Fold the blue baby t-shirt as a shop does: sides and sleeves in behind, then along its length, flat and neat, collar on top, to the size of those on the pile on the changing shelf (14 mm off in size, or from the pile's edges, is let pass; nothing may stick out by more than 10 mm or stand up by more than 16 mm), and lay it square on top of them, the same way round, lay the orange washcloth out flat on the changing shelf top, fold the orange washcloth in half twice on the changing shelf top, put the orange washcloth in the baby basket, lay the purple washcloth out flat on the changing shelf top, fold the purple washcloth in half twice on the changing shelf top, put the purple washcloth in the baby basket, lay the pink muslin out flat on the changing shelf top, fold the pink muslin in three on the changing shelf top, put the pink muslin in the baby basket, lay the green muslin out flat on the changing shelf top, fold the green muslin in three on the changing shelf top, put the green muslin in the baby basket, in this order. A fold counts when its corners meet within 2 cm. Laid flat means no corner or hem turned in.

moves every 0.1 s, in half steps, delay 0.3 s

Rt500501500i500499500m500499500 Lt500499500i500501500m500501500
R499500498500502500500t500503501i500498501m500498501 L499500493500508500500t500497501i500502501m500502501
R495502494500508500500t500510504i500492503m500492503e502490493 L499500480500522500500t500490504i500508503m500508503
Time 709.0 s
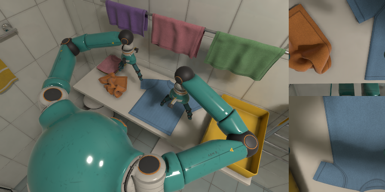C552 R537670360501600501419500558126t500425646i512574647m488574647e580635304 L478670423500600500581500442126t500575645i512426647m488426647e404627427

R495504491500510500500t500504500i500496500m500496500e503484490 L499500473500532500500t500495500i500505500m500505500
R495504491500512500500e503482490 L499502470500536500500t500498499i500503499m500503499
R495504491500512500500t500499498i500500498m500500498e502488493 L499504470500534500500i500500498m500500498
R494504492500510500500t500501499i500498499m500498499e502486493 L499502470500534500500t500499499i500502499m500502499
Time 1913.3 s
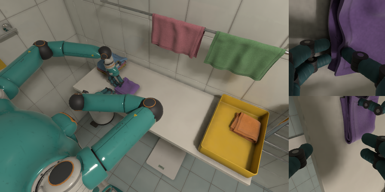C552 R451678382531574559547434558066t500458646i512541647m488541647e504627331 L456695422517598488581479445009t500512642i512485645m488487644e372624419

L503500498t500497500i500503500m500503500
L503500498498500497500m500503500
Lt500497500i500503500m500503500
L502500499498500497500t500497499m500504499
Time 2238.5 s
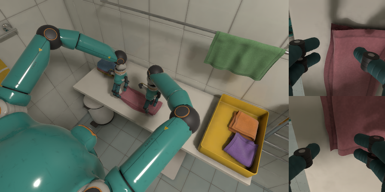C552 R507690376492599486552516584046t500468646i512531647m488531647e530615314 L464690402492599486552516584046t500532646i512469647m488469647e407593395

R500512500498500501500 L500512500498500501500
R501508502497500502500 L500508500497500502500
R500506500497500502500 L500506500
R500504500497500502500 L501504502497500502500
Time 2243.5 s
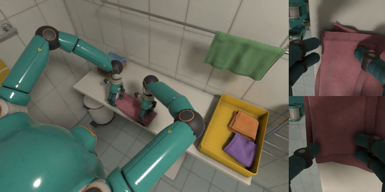C552 R501696366489598484552520583046t500468646i512531647m488532647e534615310 L458695392490598484552519583047t500533646i512469647m488469647e404593396

R523468484522504515500t500501500i500498500m500499500 L489468509503498488500t500498499i500502499m500502499
R522466485522504515500i500499500 L487468510503498488500t500499500i500501500
R520470487521502514500 L487472510501500489500
R514482492513502510500 L494482505
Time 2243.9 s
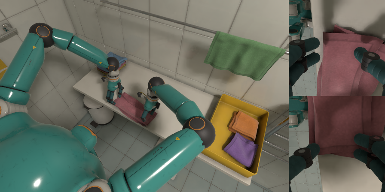C552 R504690363481598497552513584046t500468646i512531647m488531647e542612297 L456690393497599485552515584046t500532646i512469647m488469647e395589397

R505494496 L498494501
R500500500500500500500
hold
hold
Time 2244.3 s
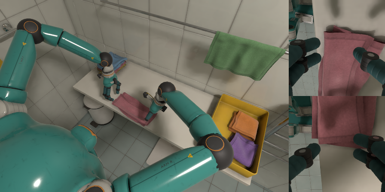C552 R507685361473596509553507584045t500469646i512530647m488530647e547612288 L454685395503599486553510584044t500531646i512470647m488471646e390586397

L507508499497504510500m500499501
L516518500492508519500t500501500i500499500
L520522499490510523500
L520522499491510520500m500499500
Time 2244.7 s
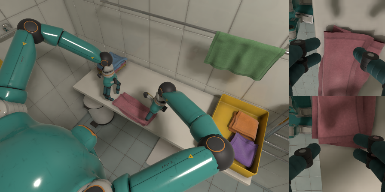C552 R507685361473596509553507584044t500469646i512530647m488530647e547612288 L454685395502599485553511584044t500531646i512470647m488471646e392587397

L512520498494508512500
L502518499
L500516500
L500518500
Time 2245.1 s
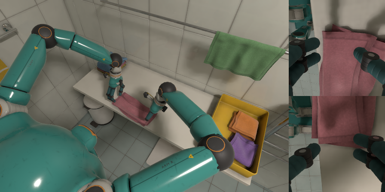C552 R507685361473596509553507584044t500469646i512530647m488530647e547612288 L458690394486597479556525579046t500532646i512469647m488469647e403594397

L500514500
L500510500
L500508500
L500508500
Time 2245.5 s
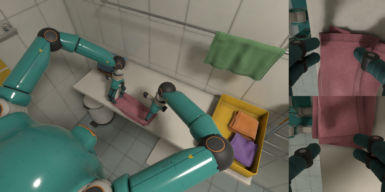C552 R507685361473596509553507584044t500469646i512530647m488530647e547612288 L458694394485597479557526578046t500532646i512469647m488469647e404596397

L502506503
L505502506
L506500508
L506502508
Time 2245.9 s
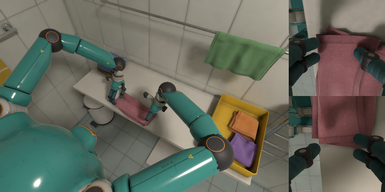C552 R507685361473596509553507584044t500469646i512530647m488530647e547612288 L458695394485597479557525578046t500532646i512469647m488469647e404597398

L506502508
L506500508t500501500
L507500509
L507500509e512500496
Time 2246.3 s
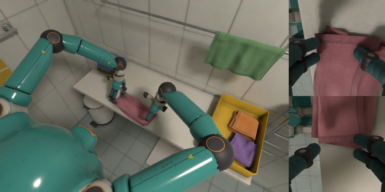C552 R507685361473596509553507584044t500469646i512530647m488530647e547612288 L459695396485597479557525578045t500531646i512469647m488469647e405598398

L506500508e512500496
L506500508501500502500
L506502508
L506500508
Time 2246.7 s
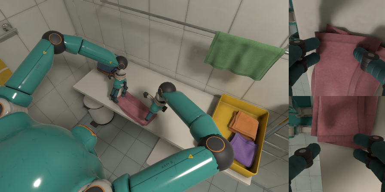C552 R507685361473596509553507584044t500469646i512530647m488530647e547612288 L461695398485597479557525578045t500531645i512469647m488469647e407599397

L505490506
L501478502
L501472502
L501474502
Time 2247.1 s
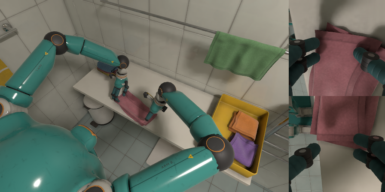C552 R507685361473596509553507584044t500469646i512530647m488530647e547612288 L462695399485597479557526578046t500532646i512469647m488469647e408600397

L503476513
L506478523
L505486519
hold
